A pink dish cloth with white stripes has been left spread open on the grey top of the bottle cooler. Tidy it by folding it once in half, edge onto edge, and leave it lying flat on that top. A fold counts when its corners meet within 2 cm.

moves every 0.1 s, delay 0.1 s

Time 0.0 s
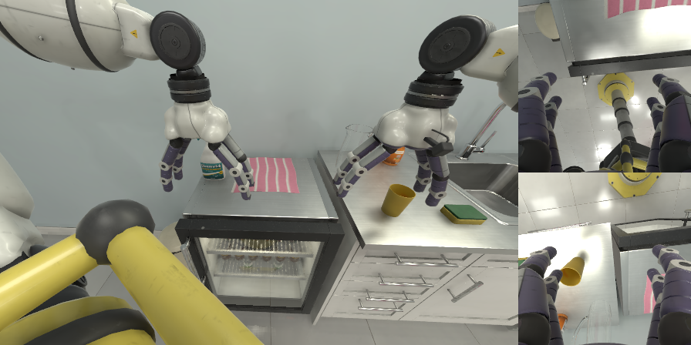C535 R593582349500600500401500513202t529383735i529616735m471616735r471384735e653517250 L467580352500600500599500487202t529617735i529383734m471383734r471617734e352481330

hold
L502501503
L506502508
L514505518500499500500
L522509528500498500500
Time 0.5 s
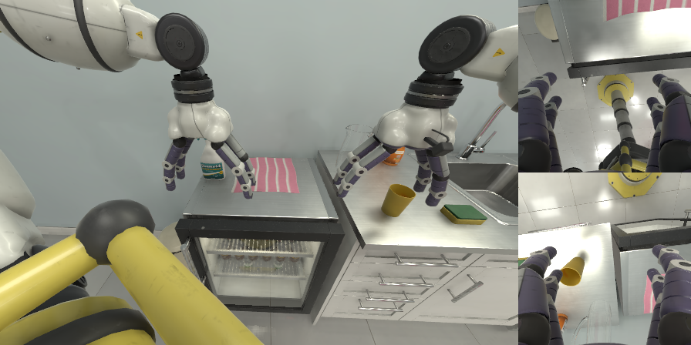C535 R593581349500600500401500513202t529383735i529616735m471616735r471384735e653517250 L469581355500600500599500487202t529617735i529383734m471383734r471617734e353480331

L528512536500497500500
L530514540
L531515542501497499500
L531517541
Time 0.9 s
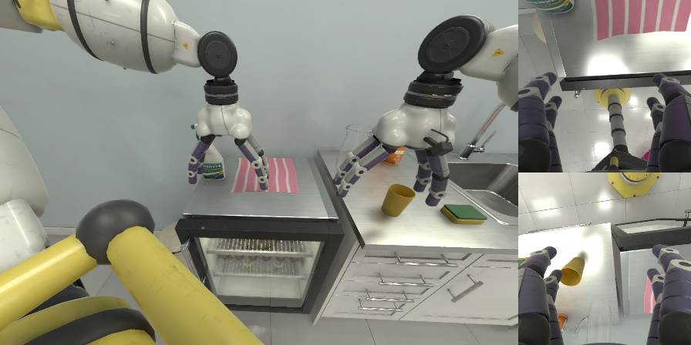C535 R593581349500600500401500513202t529383735i529616735m471616735r471384735e653517250 L480586371499600498600501490202t529617735i529383734m471383734r471617734e369476340

L532519542502497498500
L531521541502497498500
L530523540503497498500
L529525538503497498500
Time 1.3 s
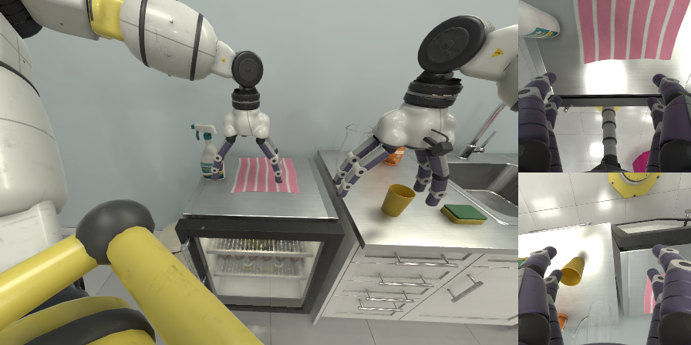C535 R593581349500600500401500513202t529383735i529616735m471616735r471384735e653517250 L494595389499600497600501495202t529617735i529383734m471383734r471617734e387475351

L528527536e526519527
L525528533503498498500e515535535
L520527529502497498500e506541535
L516522522502498498500e501539530
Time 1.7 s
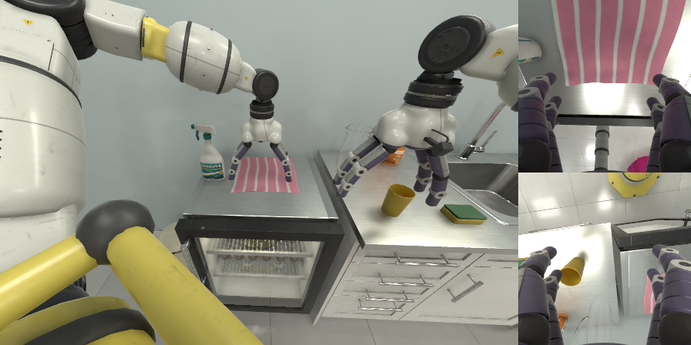C535 R593581349500600500401500513202t529383735i529616735m471616735r471384735e653517250 L505607404498600498600502498202t529617735i529383734m471383734r471617734e401484364

L512515515e497531522
L507510509502499498500e496520512
L503505505e495511506
hold
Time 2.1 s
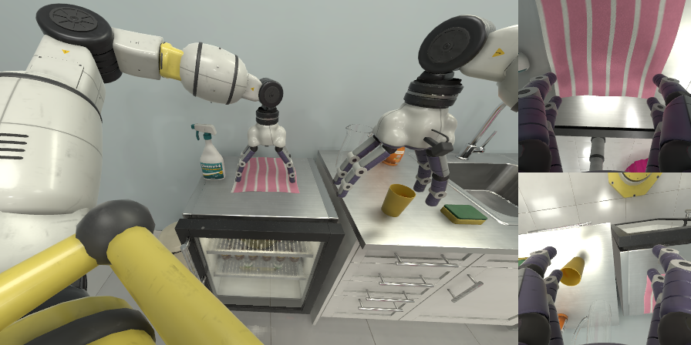C535 R593581349500600500401500513202t529383735i529616735m471616735r471384735e653517250 L510613410499600499600501500202t529617735i529383734m471383734r471617734e403497374

hold
hold
hold
L500504501
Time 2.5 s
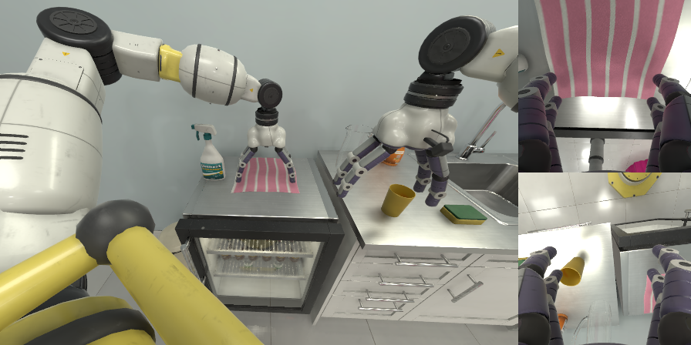C535 R593582349500600500401500513202t529383735i529616735m471616735r471384735e653517250 L510613410500600500600500500202t529617735i529383734m471383734r471617734e401499375

L500509502
L500515502
L500518502
L500517501
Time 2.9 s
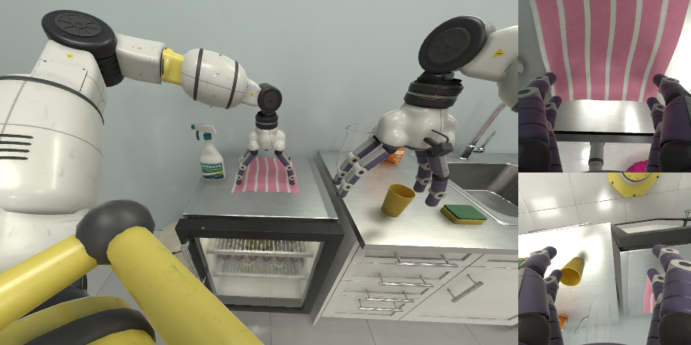C535 R593582349500600500401500513202t529383735i529616735m471616735r471384735e653517250 L510618411500600500600500500202t529617735i529383734m471383734r471617734e402500375

L500514501
L500510500
L500505500
L500503500
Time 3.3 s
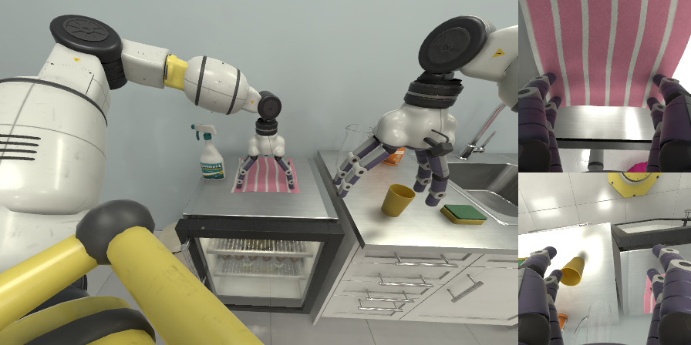C535 R593582349500600500401500513202t529383735i529616735m471616735r471384735e653517250 L510623411500600500600500500202t529617735i529383734m471383734r471617734e403502377

hold
hold
L501503496
L503503490
L507503481
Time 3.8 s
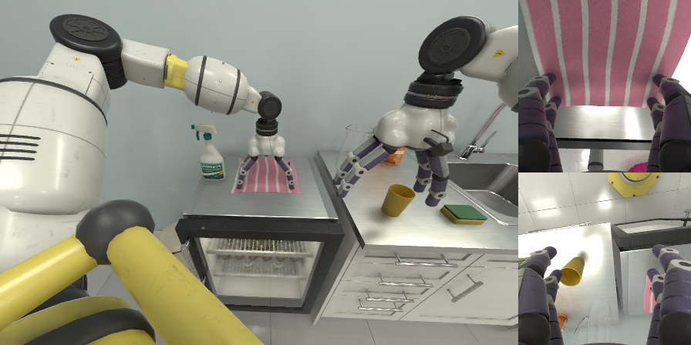C535 R593582349500600500401500513202t529383735i529616735m471616735r471384735e653517250 L510623410500600500600500500202t530617735i529382734m471383734r471617734e404501377

L510503474i500502501m500501501
L511503471
L511503470m500502501e507497499
L511503470e503508505
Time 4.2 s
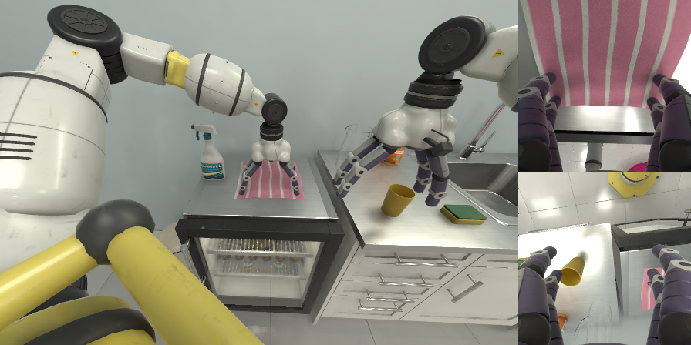C535 R593582350500600500401500513202t529383735i529616735m471616735r471384735e653517250 L514623400500600501600500501202t529617735i529383735m471382735r471617734e406498375

L511503471e502510506
L508503479m500502500e503505503
L505502486e502501501
L502498493e499500500
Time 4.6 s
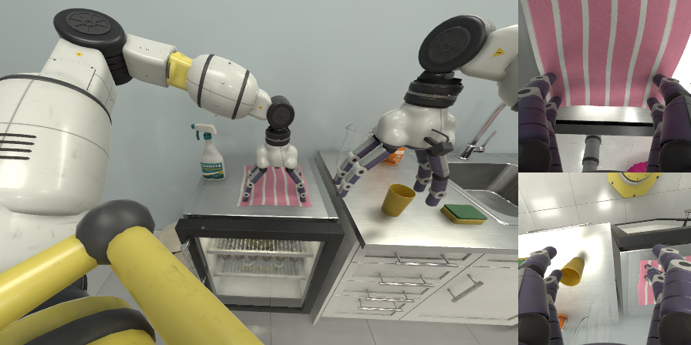C535 R593581349500600500401500513202t529383735i529616735m471616735r471384735e653517250 L519623390500600501600500500202t529617735i529383735m471383734r471617734e408499376

L500490498e496498499
L500478499i500500499e494495496
L500469500500500500500m500499500e493491493
L500473500i500499500
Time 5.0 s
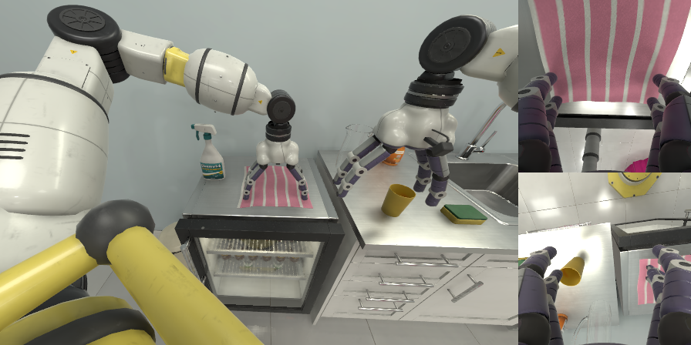C535 R593581349500600500401500513202t529383735i529616735m471616735r471384735e653517250 L519616388501600500600499500202t529617735i529385735m471384735r471617734e407497375

L500481500i500499500
L500491500
L500497500
hold
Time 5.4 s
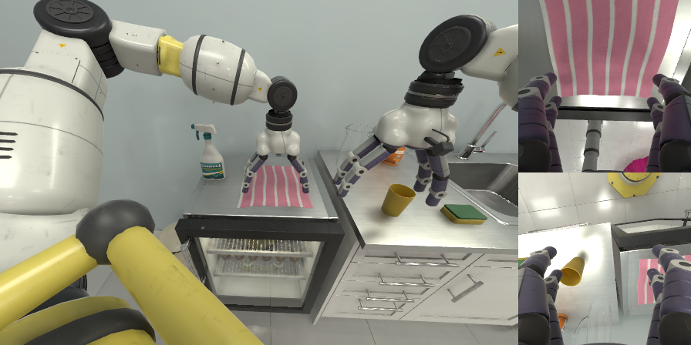C535 R593581349500600500401500513202t529383735i529616735m471616735r471384735e653517250 L519609388500600501600500500202t529617735i529383735m471383734r471617734e406494373

hold
R500498501501498500500t500512500i500488500m500488500r500512500 L500500501t500488500i500512500m500512500r500488500
R499496501502495500500 L500499502
R496494503503491500500t500510499i500489499m500489499r500511499 L500498505t500490500i500511500m500511500r500489500
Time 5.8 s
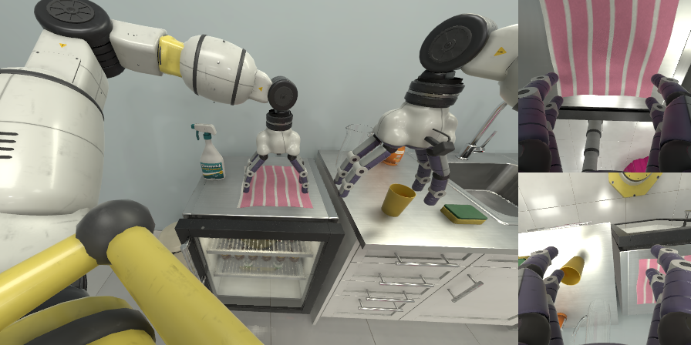C535 R593581350500600501401500511193t529391735i529609735m471609735r471391735e653517250 L519609389500600500600500500193t529609735i529391735m471391735r471609735e406494373

R492494505505487499500t500506499i500490499m500490499r500510499 L500497507t500494500i500511500m500511500r500489500
R487495507507483498500t500505500i500489500m500489500r500511500 L500497509t500495500i500511500m500511500r500489500
R482498508508478498500t500506500i500488500m500488500r500512500 L500496511501500500500t500494500i500511500m500511500r500489500
R477501509510473497500t500508500i500488500m500488500r500512500 L500495514t500493500i500511500m500511500r500489500
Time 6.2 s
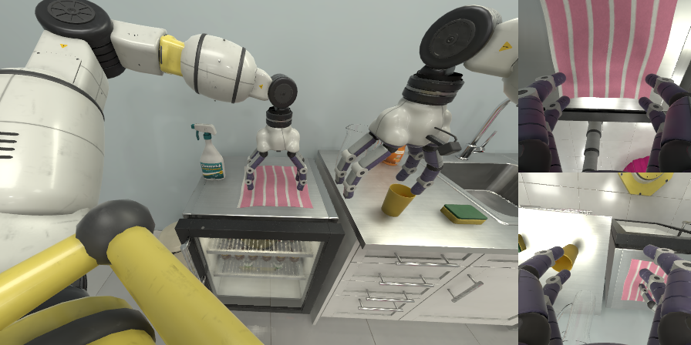C535 R589578353501600509401502488169t529400734i529595735m471595735r471405735e654517249 L519608392500600500600500500169t529600735i529405735m471405735r471595735e406495373

R475504510512470495500t500508500i500488500m500488500r500512500 L501495516t500492500i500511500m500511500r500489500
R474507511513469494500t500508500i500488500m500488500r500512500 L500495517t500492500i500511500m500511500r500489500
R473508511512469493500t500508500i500488500m500488500r500512500 L500495517501500500500t500492500i500511500m500511500r500489500
R473509510512470491500t500509500i500488500m500488500r500512500 L501496517t500491500i500511500m500511500r500489500e501503502
